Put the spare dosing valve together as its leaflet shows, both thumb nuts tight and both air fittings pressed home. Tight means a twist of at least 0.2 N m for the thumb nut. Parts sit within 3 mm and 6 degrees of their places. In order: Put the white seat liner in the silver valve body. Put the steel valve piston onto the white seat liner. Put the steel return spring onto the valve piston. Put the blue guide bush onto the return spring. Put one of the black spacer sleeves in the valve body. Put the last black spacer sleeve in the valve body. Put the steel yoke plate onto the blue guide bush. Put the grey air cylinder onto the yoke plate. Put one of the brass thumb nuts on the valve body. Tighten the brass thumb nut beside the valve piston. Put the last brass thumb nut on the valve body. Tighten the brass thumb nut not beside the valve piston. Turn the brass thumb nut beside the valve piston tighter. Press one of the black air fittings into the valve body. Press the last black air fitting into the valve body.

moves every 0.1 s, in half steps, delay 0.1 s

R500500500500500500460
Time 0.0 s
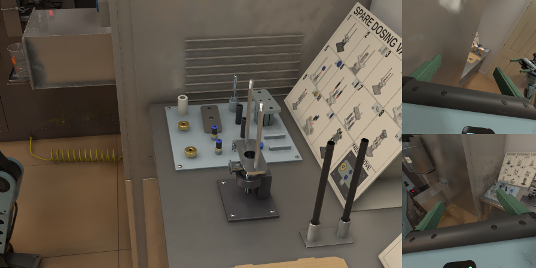C534 R388558444563523574577495437110e317613406 L414523575560514421421494439110e332533674

R509510500498504501460
R522526501495510504460
R538548503492520508460
R554566503491528510462
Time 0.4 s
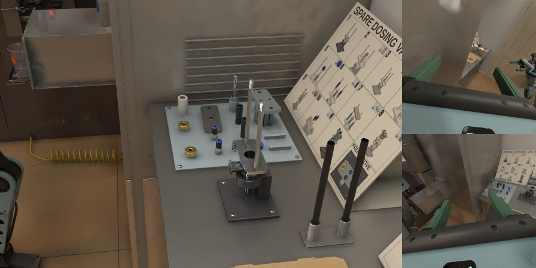C534 R392564445568528568572495431064e316615407 L414523575560514421421494439110e332533674

R561576504490532513500
R565582504489534516500
R565584504490534517500
R564582503492534517500
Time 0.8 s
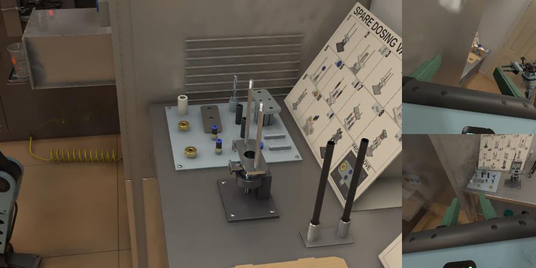C534 R406581446578540548554496416040e312615408 L414523575560514421421494439110e332533674

R565582500492536517500
R564582501492536517500
R563582503495534518500e544494490
R561580504496534517500e561508500
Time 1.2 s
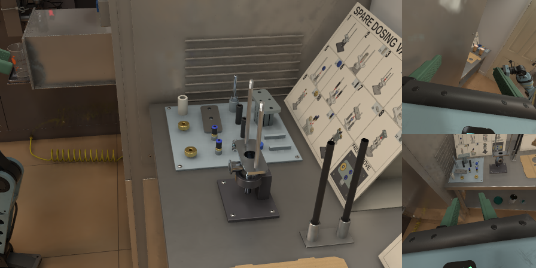C534 R420599446581552526532498405040e317612405 L414523575560514421421494439110e332533674

R561574504496536517500e576518509
R557564506497536519500e588528521
R555546511497534519500e600532535
R551530517500534520500
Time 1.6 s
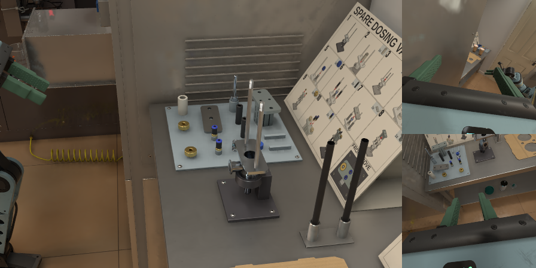C534 R433612448578563504507498400040e335618409 L414523575560514421421494439110e332533674

R547508523502534519500
R542488527502534519500e619490538
R538470532503532518500e620462526
R533458531503532516500e616446526
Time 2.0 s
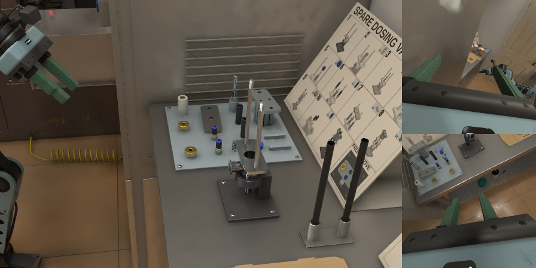C534 R442611454567573487482500402040e360616418 L415523575560514421421494439110e332533674

R528462529504528514500e595446524
R520468522502520510500e567450514
R510484513503510507500e535470506
R502492506502504504500
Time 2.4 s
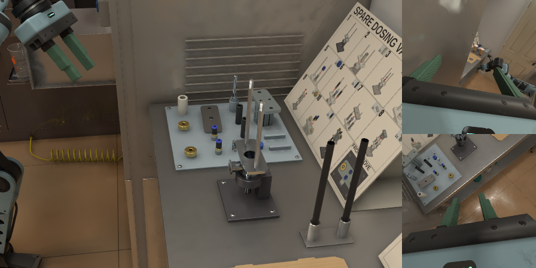C534 R447604459558579479466500406040e376606421 L415523575560514421421494439110e332533674

R500498500
hold
hold
Re496486486
Re495464469
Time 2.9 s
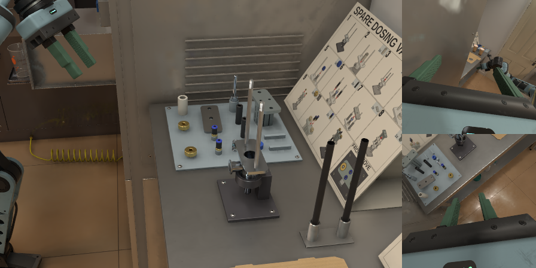C534 R447604459558579479466500406040e376605421 L415523575560514421421494439110e332533674

Re494450461
Re494446461
Re496442465
R500502500e495444469
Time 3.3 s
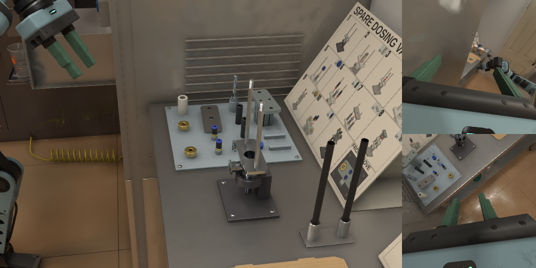C534 R447604459558579479466500406040e375593413 L414523575560514421421494439110e332533674

Re496444471
R499500498e496444476
Re496444480
Re498442486
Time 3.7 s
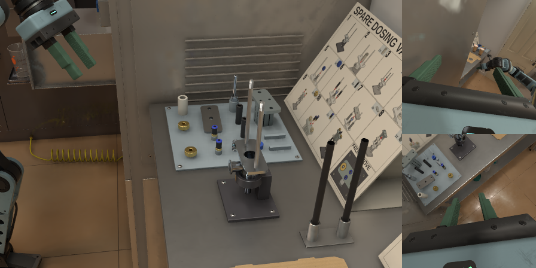C534 R447604459558579479466500406040e374581408 L414523575560514421421494439110e332533674

Re496446486
Re497446488
Re497450493
R499500498
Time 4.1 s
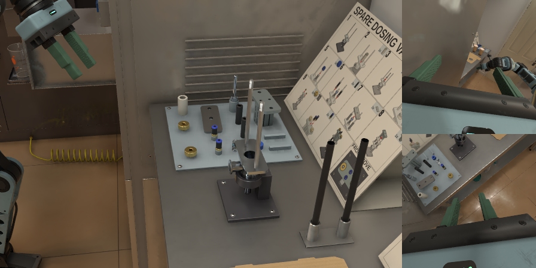C534 R447604459558579479466500406040e374570405 L415523575560514421421494439110e332533674

hold
hold
hold
hold
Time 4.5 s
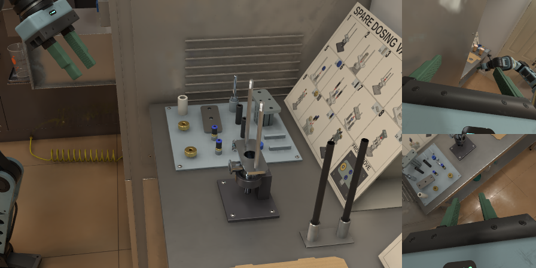C534 R447604458558579479466500406040e374569405 L415523575560514421421494439110e332533674

B501498502
B502495506
B505490512
B507485519
B509480524
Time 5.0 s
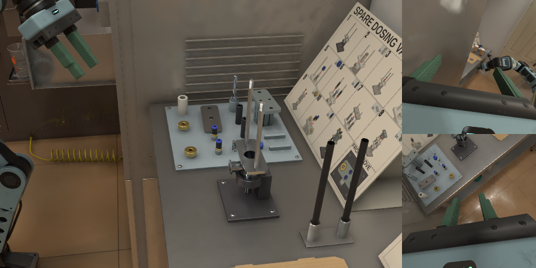C534 R449604459558579481469500405040e379569403 L414523575562514423423494437110e328533671

B511476528
B513472533
B515469537
B516467540
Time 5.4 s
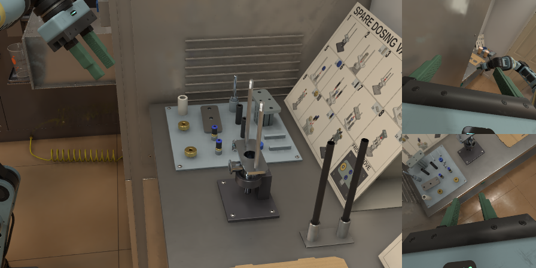C534 R460604459560579486478500403040e396569397 L414523571568514429429494430110e319533658

B517466543
B518465544
B518464544
B518464544
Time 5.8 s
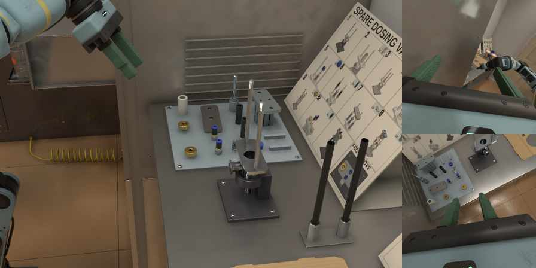C534 R475604461561579494490500400040e420569391 L415523566577514438438494422110e309533640

B518464544
B517465542
B515468539
B514471536
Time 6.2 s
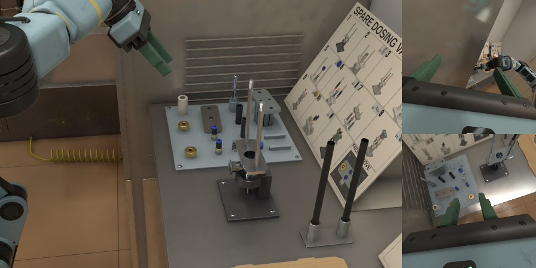C534 R489604465561579502503500400040e443569389 L416523562585514449449494414110e302533622

B513474532
B511477528
B509481523
B506486517
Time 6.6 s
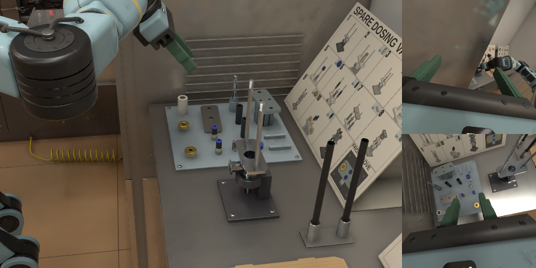C534 R499604470561579508513500401040e459569389 L418523559589514457457494410110e298533609

B504491511
B502496505
hold
hold
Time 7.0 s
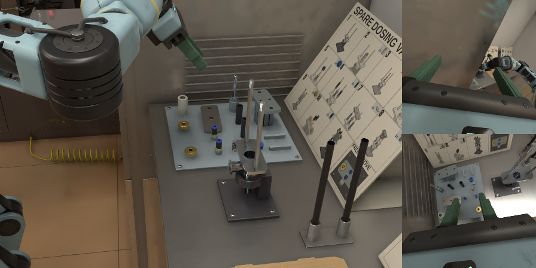C534 R502604471561579509516500401040e463569389 L418523558590514459460494409110e297533606

hold
hold
hold
hold
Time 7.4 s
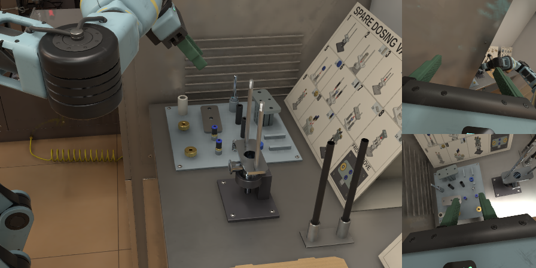C534 R502604471561579509516500401040e463569389 L418523558590514459460494409110e297533606

hold
R496514515
R493530534
R489550555
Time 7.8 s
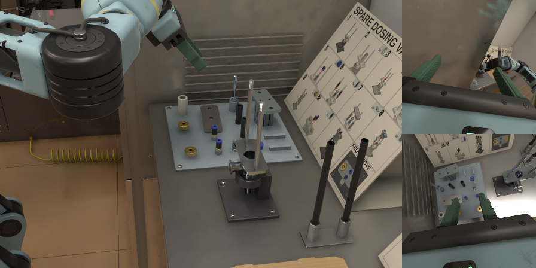C534 R501607474561579510516500401040e464571393 L418523558590514459460494409110e297533606

R485562570499502498500
R481570578
R481570578501500497500
R480570580501500497500e508538579
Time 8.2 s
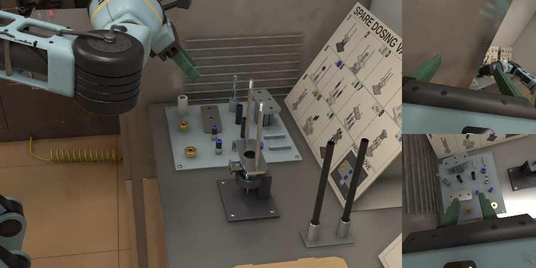C534 R497622491561578509515500401040e468579409 L418523558590514459460494409110e297533606

R480570580501500497500e505536583
R483568577e499538579
R482570569e492540573
R488554549501500497500
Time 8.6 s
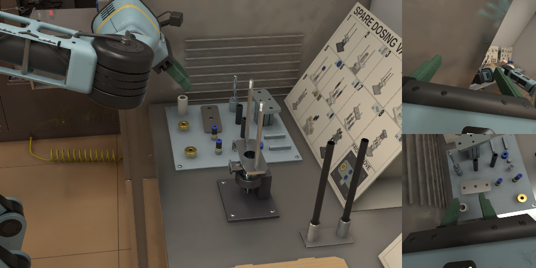C534 R493637507562578509514500401040e468588426 L418523558590514459460494409110e297533606

R491542526
R498522510
R499508503
hold
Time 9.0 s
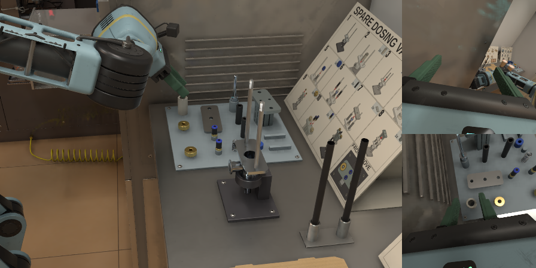C534 R492643511563577509514500401040e467591430 L418523558590514459460494409110e297533606

R500500500
R502502499
R501510497
R499522498501502502500
R499526498
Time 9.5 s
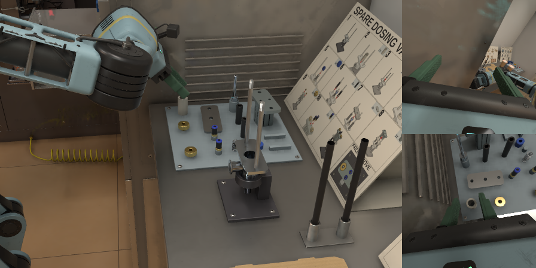C534 R493644510563577509514500401040e466592430 L418523558590514459460494409110e297533606

R499524498
R500514500
hold
R500500500
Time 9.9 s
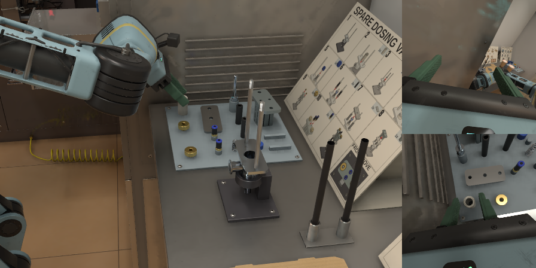C534 R493648510562578509514500401040e466594430 L418523558590514459460494409110e297533606

hold
R500500500500500500460
hold
hold
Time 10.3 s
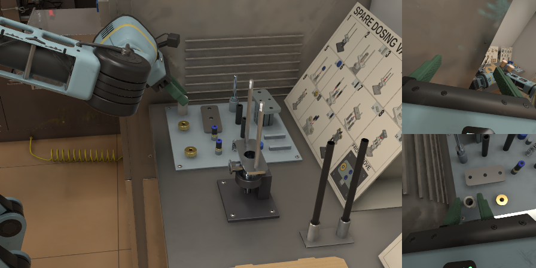C534 R492648510562578509514500401023e466594430 L418523558590514459460494409110e297533606

hold
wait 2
R503482492
R508464477
R516458447
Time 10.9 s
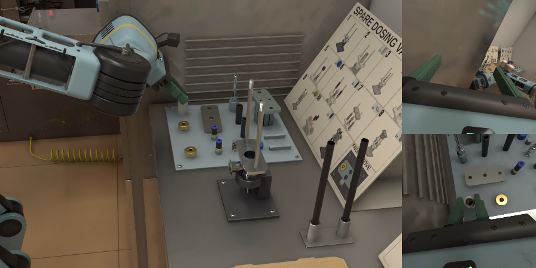C534 R493646509562578509514500401023e466592427 L418523558590514459460494409110e297533606

R526464419500500500500e505470417
R532464403e501464402
R531462400e493464398
R531462400e485466400
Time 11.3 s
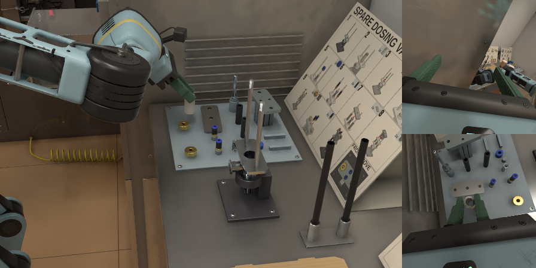C534 R498637492563577509514501401023e466585407 L418523558590514459460494409110e298533606

R533460401e477466401
R531462401e470466406
R532462399e464466407
R531462401e457468412
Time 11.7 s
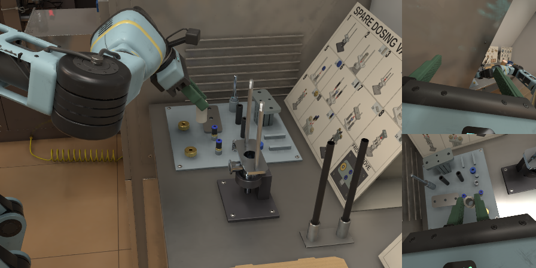C534 R505629470563577509514501401023e460577386 L418523558590514459460494409110e298533606

R531462401e453466416
R531460401
R531464401
R532464403
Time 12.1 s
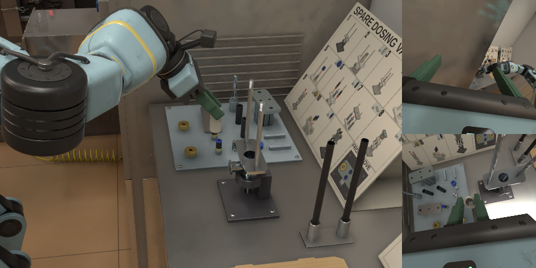C534 R512620448563577509514500401023e449571369 L418523558590514459460494409110e298533606

R530472408
R520496437
R510518467
R503518488
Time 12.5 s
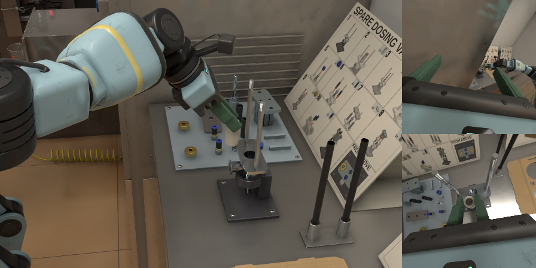C534 R517617432563577509514500401023e441569362 L418523558590514459460494409110e298533606

R501506497
hold
hold
R517500504
R534500507
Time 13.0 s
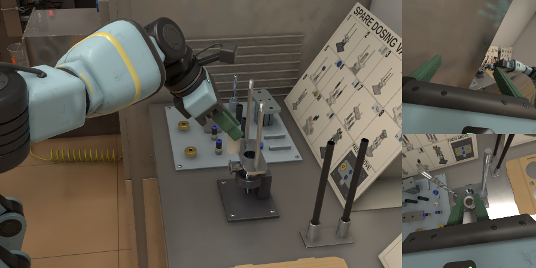C534 R518619431563577509514500401023e442570362 L418523558590514459460494409110e298533606

R539502509
R534504507
R520510502
R509514500
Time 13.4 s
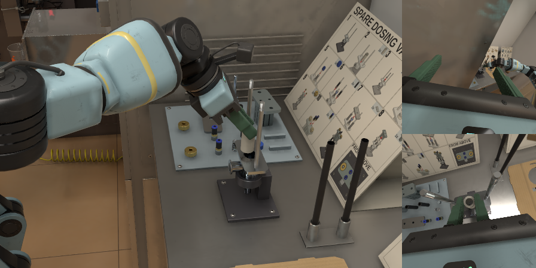C534 R526619432563577509514500401023e446571366 L418523558590514459460494409110e298533606

R502514499
R500516500
R500528500
R500540500e501506502
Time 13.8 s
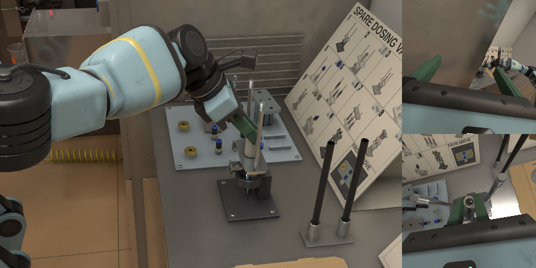C534 R526623432563577509514500401023e446572366 L418523558590514459460494409110e298533606

R500538500e501506502
R500528500e501504502
R498516501
hold
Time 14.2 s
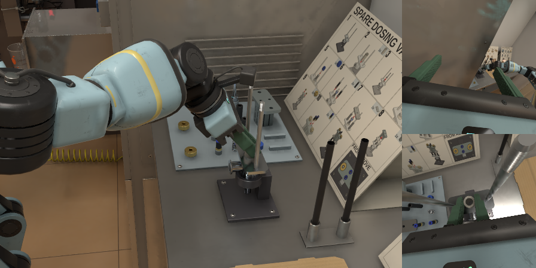C534 R526630432563577509514500401023e446573367 L418523558590514459460494409110e297533606

hold
hold
R500502500500500500510
hold
R500500500
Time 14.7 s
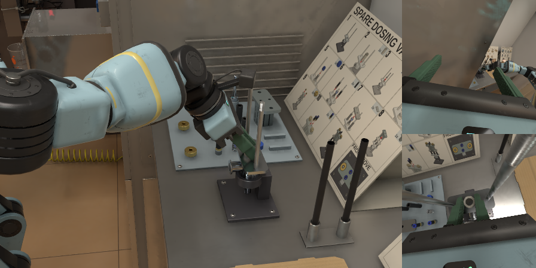C534 R526631432563577509514500401033e446573367 L418523558590514459460494409110e297533606

hold
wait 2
R480492498
R457486501
R448482527501500497500
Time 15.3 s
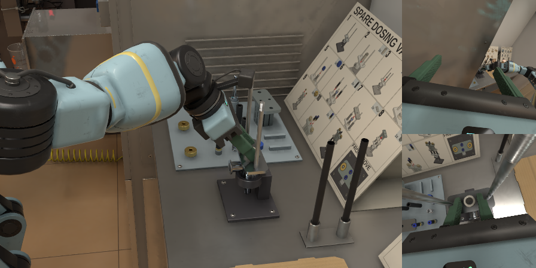C534 R523629432563577509514500401033e444573365 L418523558590514459460494409110e297533606

R452482560
R478488590501500497500
R504496605498500496500e562516571
R514500612e568512586
